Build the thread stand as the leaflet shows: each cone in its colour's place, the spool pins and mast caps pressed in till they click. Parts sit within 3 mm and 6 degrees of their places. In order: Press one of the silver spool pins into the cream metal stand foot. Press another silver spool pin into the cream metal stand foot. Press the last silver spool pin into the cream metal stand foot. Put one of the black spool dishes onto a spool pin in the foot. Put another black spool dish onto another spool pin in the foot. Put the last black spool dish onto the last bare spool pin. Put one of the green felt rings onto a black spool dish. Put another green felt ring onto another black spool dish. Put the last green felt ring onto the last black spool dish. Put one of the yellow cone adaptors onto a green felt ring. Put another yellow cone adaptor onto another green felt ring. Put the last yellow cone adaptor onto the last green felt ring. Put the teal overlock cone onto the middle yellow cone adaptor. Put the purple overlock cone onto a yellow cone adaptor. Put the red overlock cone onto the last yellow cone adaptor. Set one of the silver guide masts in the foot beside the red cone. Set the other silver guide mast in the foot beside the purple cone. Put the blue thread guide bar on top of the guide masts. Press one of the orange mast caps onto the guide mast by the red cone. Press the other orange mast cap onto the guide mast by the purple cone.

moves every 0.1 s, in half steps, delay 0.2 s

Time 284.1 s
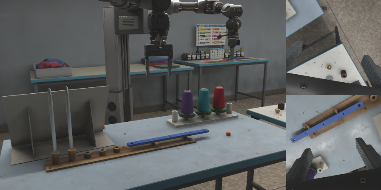C514 R509555527501600500401501489080e452469521 L642556692500600500534500594110e618469744

R406490461500514502500e411498538
R406488461500516500500e420478540 Le502500500
R404488460498516500500e428466541 Le500502502
R406486461498516500500e438454541 Le502500500
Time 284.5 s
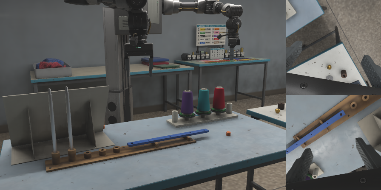C514 R489554518500600501400500500080e433469530 L643556692500600500534500594110e618469744

R408486463500514500500e450446539
R406488461500514500500e460442537
R406490461498514500500e465456534
R406492459498516500500e467474532
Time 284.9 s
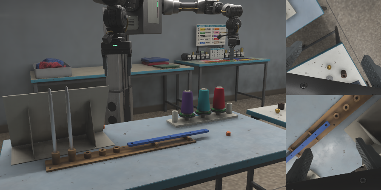C514 R471551511500600501401500510080e421458538 L642556692500600500534500594110e618470744

R406494459500516500500e471486529
R404496462500514500500e476490524
R404496462500514500500e481492520
R406496461498516502500e488494514
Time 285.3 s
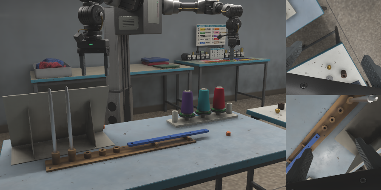C514 R451550502501600501402500522080e414454545 L642556692500600500534500594110e618469744

R413502464498516502500
R443520477
R478536490
R498528498
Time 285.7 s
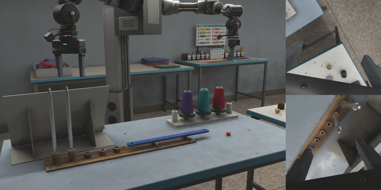C514 R430551494500600500405500532080e413454546 L643556692500600500534500594110e618469744

hold
hold
hold
hold
